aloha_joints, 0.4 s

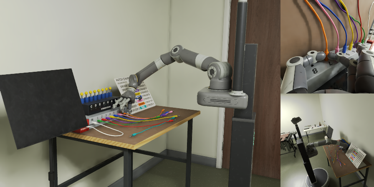R joints 38 71 35 66 -16 66 -123, 731 -72 37, 9 57 -81, 12 80 58, 5, tips 0 -17 157, 30 95 177, 0 11 160, -30 95 177. Torso joints 787. Base. Camera -202 1986 545, 36 -92 -16, -93 -37 1
[0.667, 1.245, 0.609, 1.155, -0.282, 1.145, -2.145, 0.03, 0.000, -0.017, 0.157, 0.030, 0.095, 0.177, 0.000, 0.011, 0.160, -0.030, 0.095, 0.177, 0.787, 0.000, 0.000, 0.000]

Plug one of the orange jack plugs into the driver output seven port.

[0.677, 1.231, 0.614, 1.181, -0.277, 1.129, -2.144, 0.07, 0.000, -0.021, 0.157, 0.030, 0.095, 0.177, 0.000, 0.014, 0.160, -0.030, 0.095, 0.177, 0.787, 0.001, 0.000, 0.000]
